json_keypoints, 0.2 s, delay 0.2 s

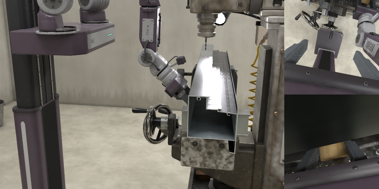R 547 -116 946, 73 -1 -69, -1 -100 0, 59. L 342 24 1278, 0 0 -100, 0 -100 0, 110. Camera 581 -1287 1326, -20 94 -27, 98 20 -1
{"right": {"points": [459.4, -115.4, 1028.3, 547.3, -76.9, 946.2, 546.3, -155.6, 945.9]}, "left": {"points": [342.3, 23.5, 1398.1, 342.2, -41.5, 1278.1, 342.3, 88.5, 1278.1]}}

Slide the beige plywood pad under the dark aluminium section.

{"right": {"points": [460.6, -115.5, 1027.4, 548.4, -81.9, 945.2, 547.5, -150.7, 945.0]}, "left": {"points": [344.3, 23.2, 1397.8, 344.1, -41.8, 1277.7, 344.2, 88.2, 1277.8]}}
